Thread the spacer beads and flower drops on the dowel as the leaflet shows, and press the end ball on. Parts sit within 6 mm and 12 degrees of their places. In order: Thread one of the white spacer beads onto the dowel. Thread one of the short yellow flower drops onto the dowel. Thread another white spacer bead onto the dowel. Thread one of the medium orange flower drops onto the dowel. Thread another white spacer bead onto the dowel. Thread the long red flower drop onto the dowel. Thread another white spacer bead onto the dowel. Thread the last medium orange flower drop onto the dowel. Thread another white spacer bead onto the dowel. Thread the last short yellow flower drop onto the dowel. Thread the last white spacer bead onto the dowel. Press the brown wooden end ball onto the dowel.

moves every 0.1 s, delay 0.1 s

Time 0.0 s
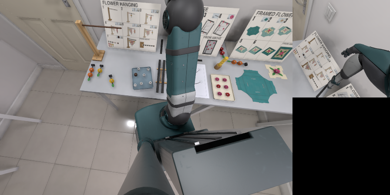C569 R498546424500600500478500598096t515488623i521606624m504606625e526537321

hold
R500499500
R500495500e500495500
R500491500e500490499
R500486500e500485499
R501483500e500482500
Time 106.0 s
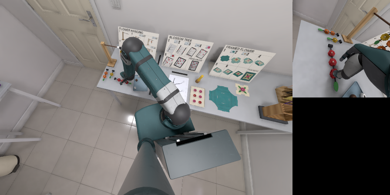C569 R445710382491600499446495584025t515519624i515575625m506544574e488577336

R457501511495502503500
R461502510496502503500
R467502508497502503500
R477501505498502502500
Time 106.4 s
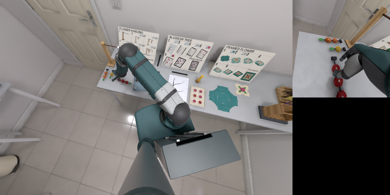C569 R428710386486599493449499586025t515519624i515575625m506544574e483582334

R486501503499501501500
hold
R498500500
hold
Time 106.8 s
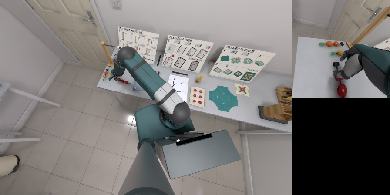C569 R422711387485598491450500587025t515519624i515575625m506544574e481586334

hold
R498503498500500500500t500505500i500495500
R495506496500499500500
R490513494500498500500t500505500i500494500
R488518494500498500500t500504500i500494500
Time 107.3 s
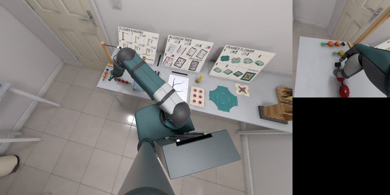C569 R421713386485598491449500586019t515523624i515571626m506544574e480587333

R493519501t500504500i500494500
R500515511500501500500t500504500i500494500
R505508519500503500500t499504500i500494500
R508502523500504501500t500504500i501494500
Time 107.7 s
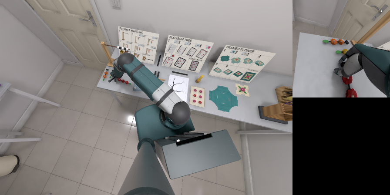C569 R419720388485598491449501586011t515527624i515564626m506544574e478595334

R510500525500504501500t500504500i501494500
R512499525500504500500t500504500i501494500
R514499525500504500500t500505500i501494500
R516500523500504500500t500505500i501494500
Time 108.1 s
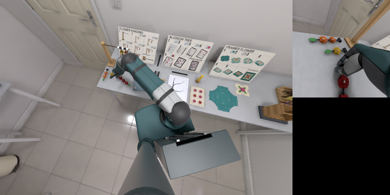C569 R423720398485598492454501589003t515532624i516557626m506544574e482599338

R518500522500505500500t500505500i500495499
R519500520501505500500t500505500
R522500518501504500500t500505500
R523500516500504500500t500505500
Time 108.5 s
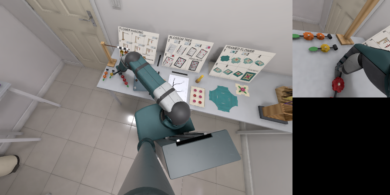C569 R432720408484598493461500592000t515538625i517551625m506544574e487600342

R524500514500505500500t500502499
R524500511500505500500t500505498i501495499m500500498
R526500508500504500500m500500497
R527500505500504500500m500500497
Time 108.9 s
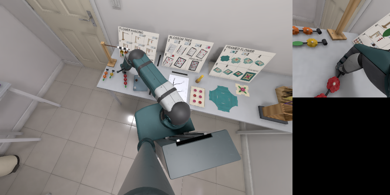C569 R440720412483598494467500594000t515540624i517552626m506544573e491599344

R528500502500504500500m500500497
R526497499500505501500m500500497
R521490497500508505500
R516484495500513510500
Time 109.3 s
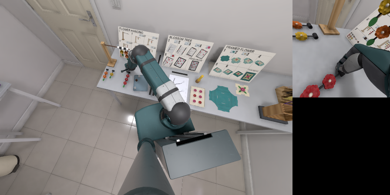C569 R451719413481598495474500597000t515540624i517551625m506544569e495595347

R519487493499520517500
R524493490499525522500
R525497489499525524500
R523498490499522522500
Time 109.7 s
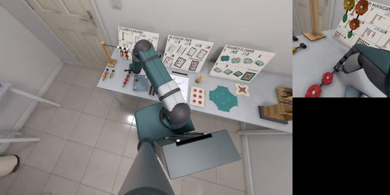C569 R460714409452588507510498600000t515540624i517551625m506544569e500588348

R516500492499516517500
R510500495500510511500
R505500498
R502500500500501501500
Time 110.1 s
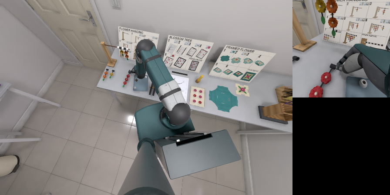C569 R465713407439578515526501597000t515540624i517551625m506544569e502589349

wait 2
R500501501t500503499i500498499
R499501501t500496500i499506501m500500502
R499502501500500501500t500489500i498515500m500500505
R498504502t500487500i499514500m500500505
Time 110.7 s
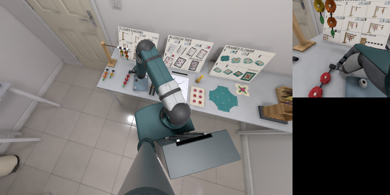C569 R464713407439578515526501597000t515537624i517551625m506544570e502590349

R496508505500501501500i499514499
R494512506500501502500
R492514506501500502500
R491513504501499501500
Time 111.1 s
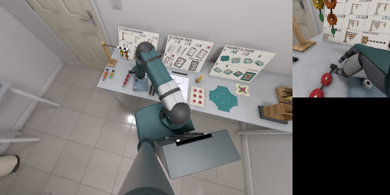C569 R463717409438577516527502596014t515526624i515567625m506544574e501594349

R493509502
R496505501
hold
R500501500
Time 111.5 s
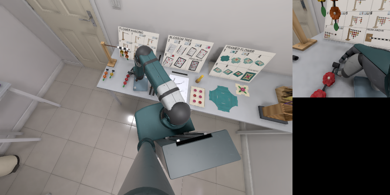C569 R460721410437576516526501597016t515525624i515568625m506544574e500599349

hold
hold
R498500501t500506500i500495500
R497500501500499500500
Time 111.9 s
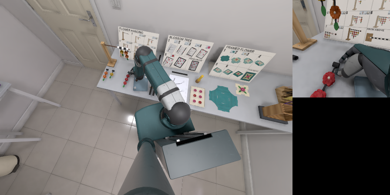C569 R459721411437576516526501597014t515526624i515567625m506544574e500599349

Rt500506500i500495500
Rt500505500i500495500
Rt500504500i500495500
Rt500500499i500498500
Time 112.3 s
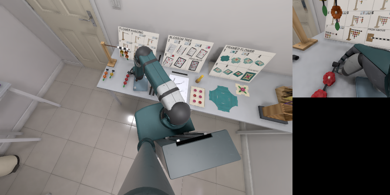C569 R459721411437576516525501597006t515532625i515562626m506544574e499599349

Rt501504498i501496498
Rt501508497i502492497m500500497
Rt501511497i502491497
Ri501492498m500500497
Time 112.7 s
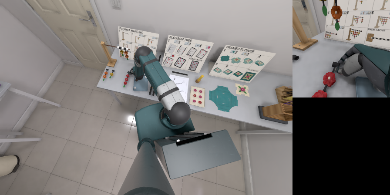C569 R459721411437576516525501597005t515533624i516561625m506544572e499599349

R500499500t501509498m500500497
R500494500m500500497
R500487500500500500500i501491497m500500497
R502475500502499500500
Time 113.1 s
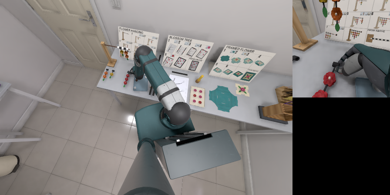C569 R459718411437576516525501597004t515533624i516561625m506544568e500597349

R504462500506498500500m500500497
R512452499516496499500
R519446497527495497500
R524444496535495496500m500500497
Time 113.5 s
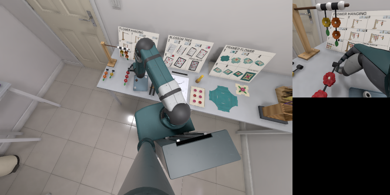C569 R463702411437574526521484596004t515533624i516560625m507544566e502587348

R525446496539497495500
R526447499542499493500
R525449504543503491500
R525456514543506491500
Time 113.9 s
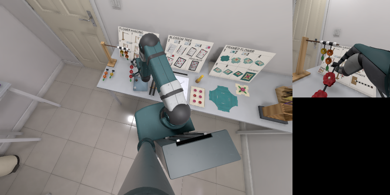C569 R474678411443555562514432572004t515533624i516560625m507544563e506582349

R522464524541509492500
R508476530533508493500
R494487529523505495500
R488495519513502498500
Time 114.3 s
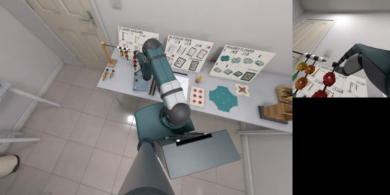C569 R480663422456522587508404528004t515533624i516560625m507544563e510591352

R488499509505499500500
R493500503
hold
R500500500
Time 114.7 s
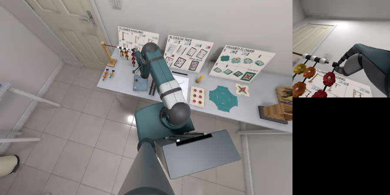C569 R476662426456515589508402520004t515533624i516560625m507544563e508597353

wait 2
R496500501501500499500
R492500502
R491500502500499499500
R492500502
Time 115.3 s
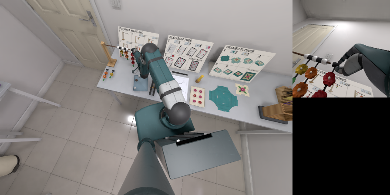C569 R473662427456515588506402520004t515533624i516560625m507544563e507597352

R493499502500499500500
R492500502500499500500
R491500502
R491500502500499500500
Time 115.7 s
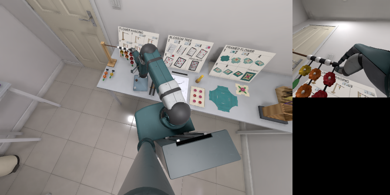C569 R470662428455515588506402520004t515533624i516560625m507544563e506598352

R490500503500499500500
R489500503500498500500
R488500504
R488500504500498500500
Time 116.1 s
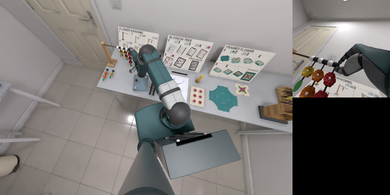C569 R466662429453515587505402520004t515533624i516560625m507544563e504599352

R492500503
hold
hold
hold
